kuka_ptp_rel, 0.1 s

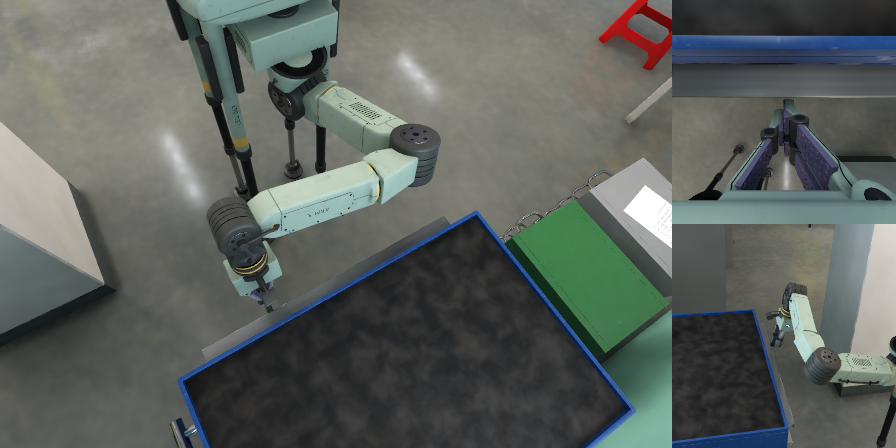R joints -17 107 75 108 84 99 -92, 629 -290 923, 25 0 -97, 0 -100 0, 0. Torso joints 567. Camera 837 -306 1710, -33 26 -91, 51 86 6

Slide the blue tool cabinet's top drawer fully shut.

PTP_REL {A1 0.22, A2 0.47, A3 -1.77, A4 1.70, A5 -1.44, A6 1.29, A7 -2.27}
GRIP(27.0)
